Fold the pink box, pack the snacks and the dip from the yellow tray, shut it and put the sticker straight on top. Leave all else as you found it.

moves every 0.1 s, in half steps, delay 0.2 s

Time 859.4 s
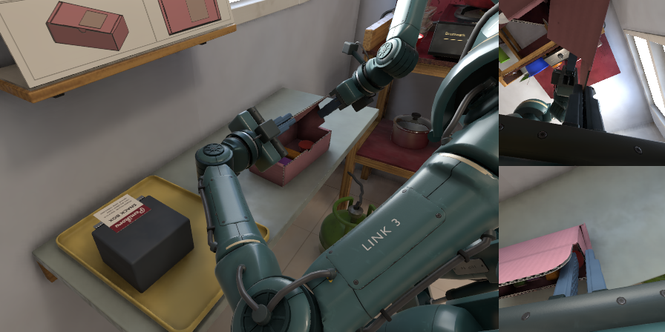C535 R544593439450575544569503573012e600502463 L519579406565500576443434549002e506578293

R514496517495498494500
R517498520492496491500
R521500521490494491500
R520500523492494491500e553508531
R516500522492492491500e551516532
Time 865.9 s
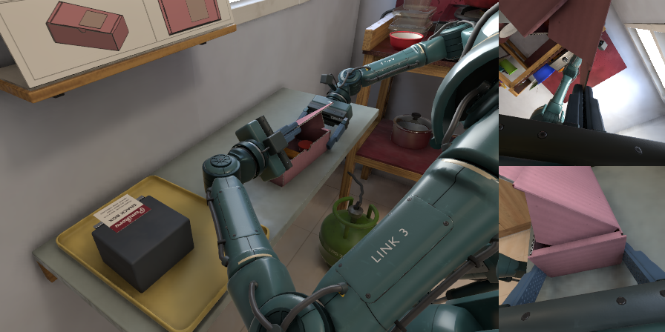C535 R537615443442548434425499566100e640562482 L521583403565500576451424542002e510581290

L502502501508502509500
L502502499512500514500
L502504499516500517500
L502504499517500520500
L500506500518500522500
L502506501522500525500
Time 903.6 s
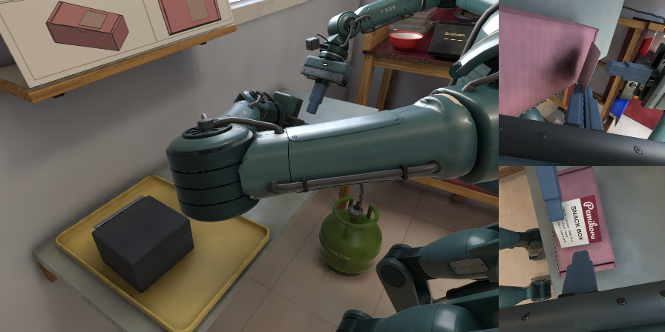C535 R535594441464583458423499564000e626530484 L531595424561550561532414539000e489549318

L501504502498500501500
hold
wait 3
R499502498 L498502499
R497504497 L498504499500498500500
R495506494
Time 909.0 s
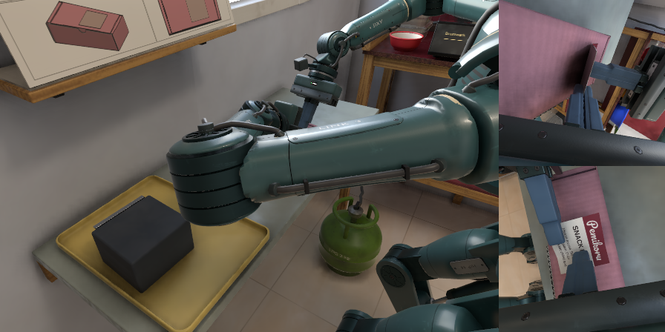C535 R529603433465584459423499564000e616534481 L530599424557552564530415543000e490550317

L498502501500504500500
L498500501500506500500
hold
L500500500500502500500
hold
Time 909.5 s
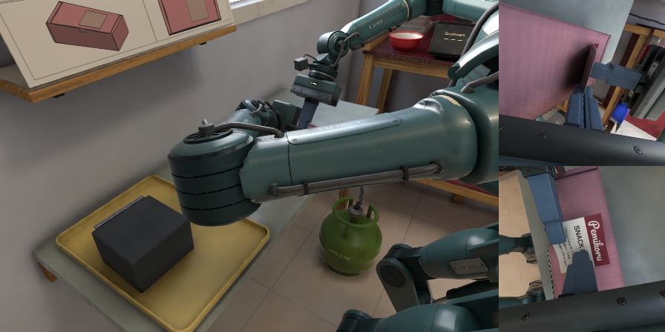C535 R529603433465584459423499564000e616534481 L530599424559552562531415542000e490550318

hold
hold
hold
hold
R500502500
hold
R500504500
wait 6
L500500500500500500514
L500500500500500500508
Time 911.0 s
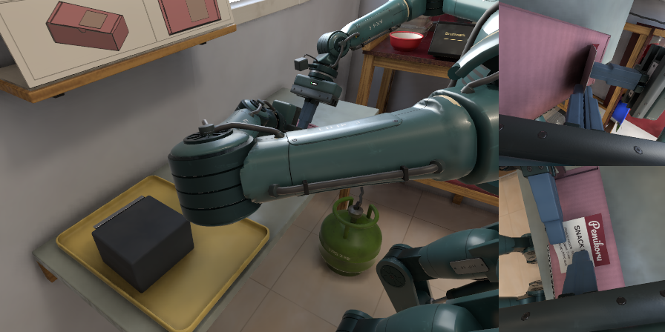C535 R529603433465584459423499564000e616534481 L530600424559552562531415542000e490550318

hold
hold
hold
hold
L500500500
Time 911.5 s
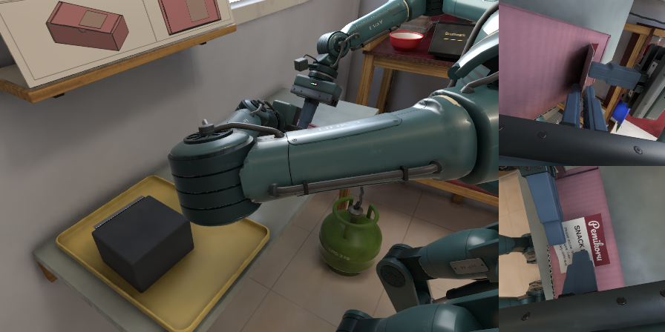C535 R529603433465584459423499564000e616534481 L530600424559552562531415542006e490550318

hold
hold
L497498497
L494496494
L490492491
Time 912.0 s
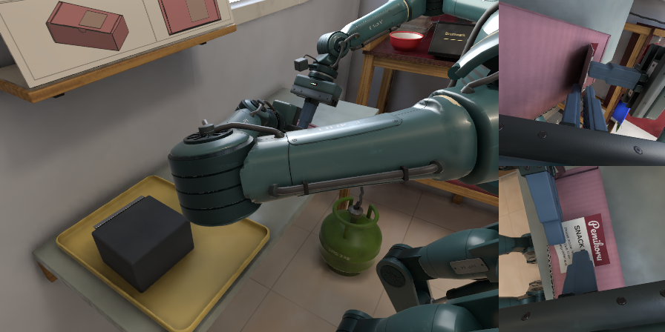C535 R529603433465584459423499564000e616534481 L530600424559552562531415542006e490550318

L489490488
L488488486
L486488485
L487488488
L488490490
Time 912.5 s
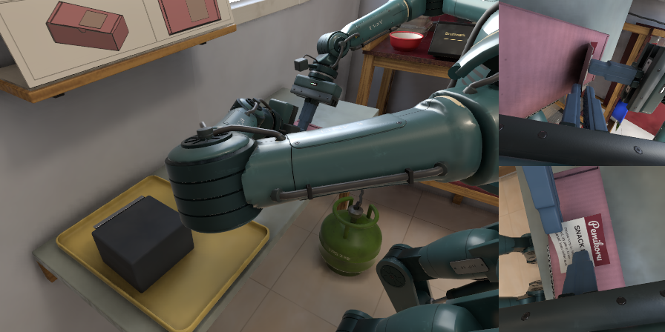C535 R529603433465584459423499564000e616534481 L528598421559552562531415542006e490549315

L492494493
L495496496
L496498499
hold
hold
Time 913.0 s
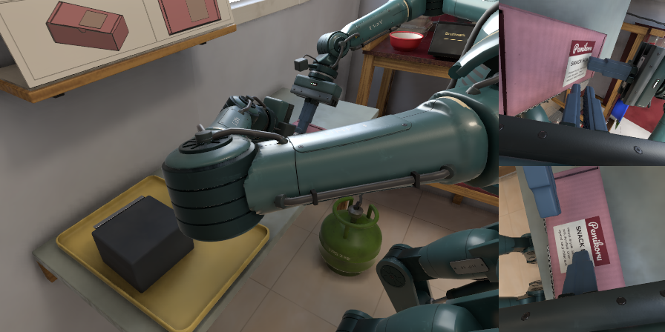C535 R529603433465584459423499564000e616534481 L525595419559552562531415542006e490549312

hold
R500500500501500498500 L496496493500500500504
R498496499 L490488484500500500513
R498492499 L484478476
R499488498500500500514 L480472471500502500512
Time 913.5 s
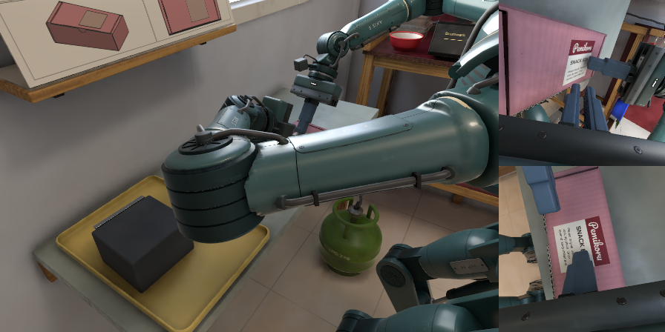C535 R529603433465584459423500564000e615534481 L524594418559552562531415542012e490548311

R495492494500500500509 L477468466
R491496489500500500524 L478468464500500500513
R486498483 L479470466
R483498480500500500519 L483474468500500500519e507482469
R484500483 L485474468
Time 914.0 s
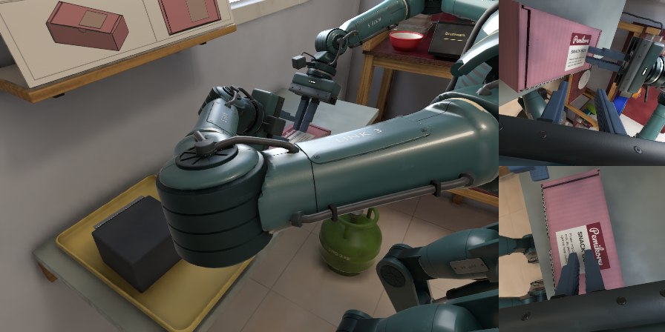C535 R527601432466584459423500564014e614533480 L519587409559552562532415542041e491545302

R489502488 L485474468500500500525
R494504494 L483474466
R495506494 L483474468500500500525
R497508497 L487474469
R498510499 L488474471499502498520
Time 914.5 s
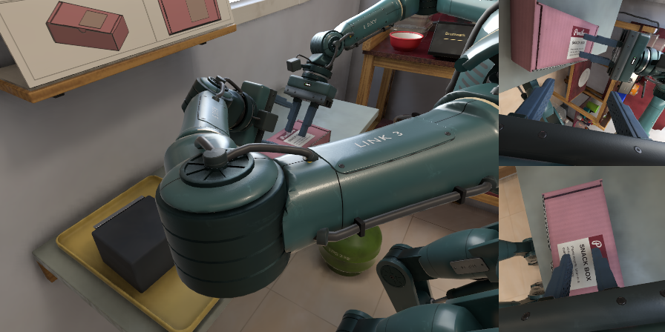C535 R524602428466584459423500564028e610533479 L514580400559552562532415542079e494542294

R500510500 L489476474
R502508501 L490480478500500500511
L493486483
L493490488
hold
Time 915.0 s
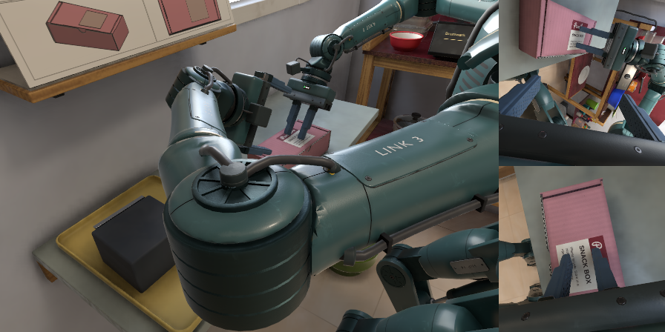C535 R524603428465584459423499564028e609534478 L511573393559552561532415542110e497540287

L496498499
hold
R502502501
R502498501
R500492500
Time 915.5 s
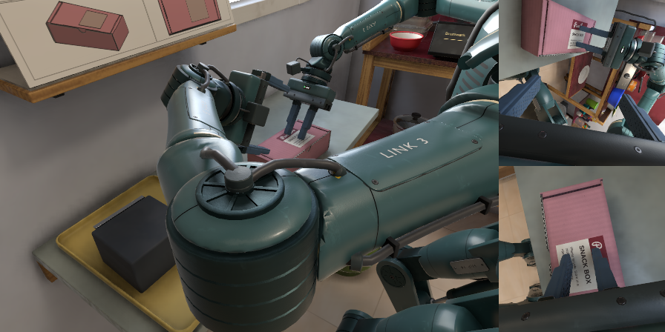C535 R524603428465584459423499564028e609534478 L510572392559552561531415542110e497540286

R497490497
R492494493
R488496486
R485498481
R486500483
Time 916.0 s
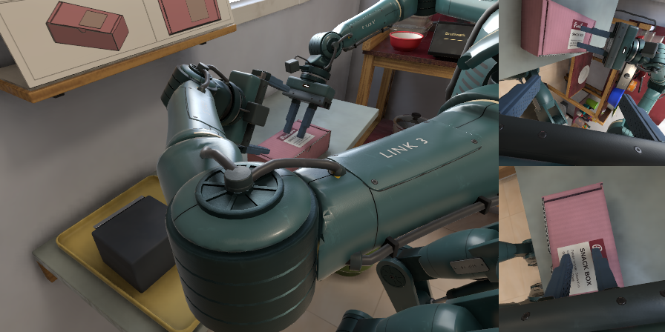C535 R523602427466584459423500564028e609533478 L510572392559552561531415542110e497540286

R491502489
R495504494
R498504499
R500506500
R502508499
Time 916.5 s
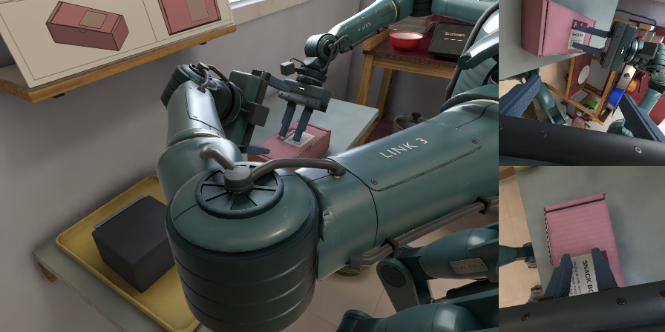C535 R520602424466584459423500564028e605533476 L510572392559552561531415542110e497540286

R502508499
R500506500
R500506500
L500500500
hold
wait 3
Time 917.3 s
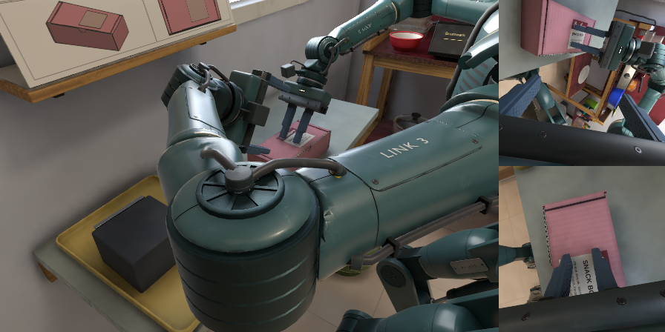C535 R520603424465584459423499564028e605534476 L510572392559552561532415542110e497540286

hold
R499500502
R501492502
R501482502
R503474503500500500508
R508468509498500501500
R513466512497500503525
R519464520497500503500
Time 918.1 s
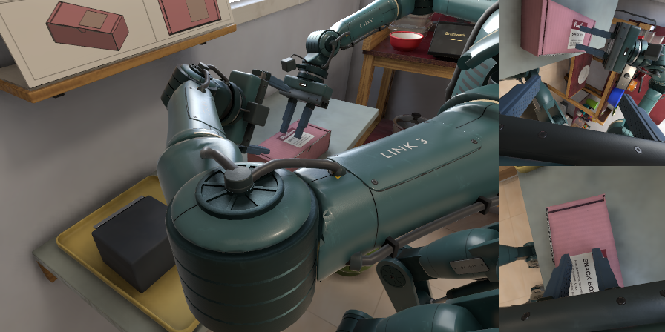C535 R521599424465584459423499564034e606532477 L510572392559552561531415542110e497540286

R524460524495498503525
R527458529494500505500
R527462529494500505518
R528464532494500505500e548494515
R529464534494500505513
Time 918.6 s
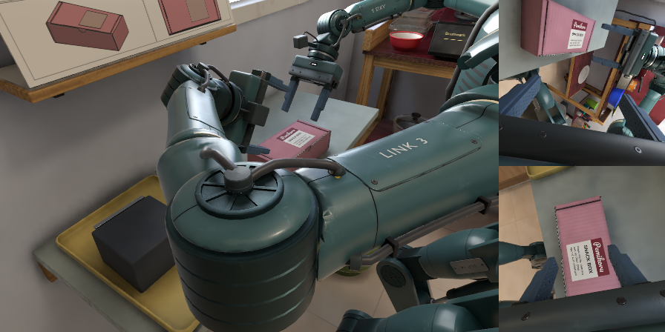C535 R527589430462581456423499564074e616530481 L510572392559552561531415542110e497540286

R535460538494500505500
R538460539493500504511
R540460541494500505500
R540464539494498505509
R538468534495498503500
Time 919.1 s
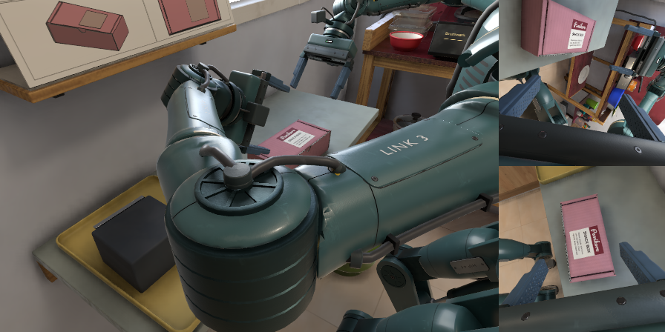C535 R536578440459577451423499564101e630529484 L510572392559552561531415542110e497539286

R532474531495500503500
R522480523
R514488515
R506494506
hold
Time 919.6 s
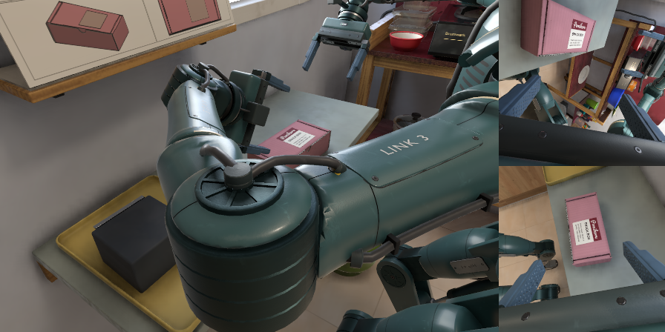C535 R544571448457574449423499564110e643530485 L510572392559552561531415542110e497539286

hold
R500500500
hold
hold
hold
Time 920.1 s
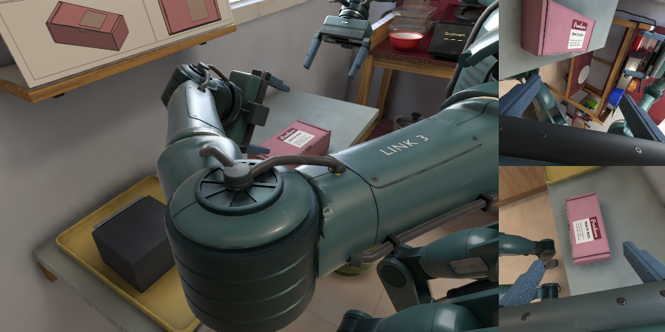C535 R545571449457574449423499564110e644530485 L510572392559552561531415542110e497539286

hold
hold
hold
hold
hold
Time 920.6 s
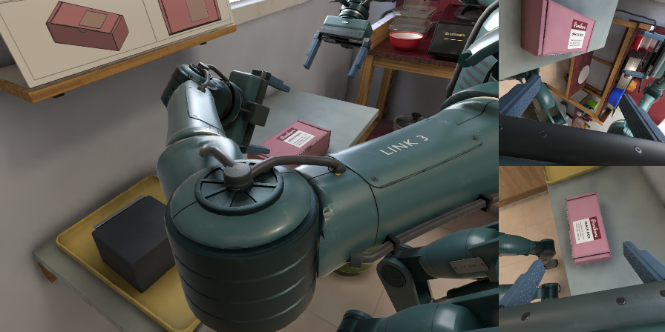C535 R545571449457574449423499564110e644530485 L510572392559552561531415542110e497539286

done
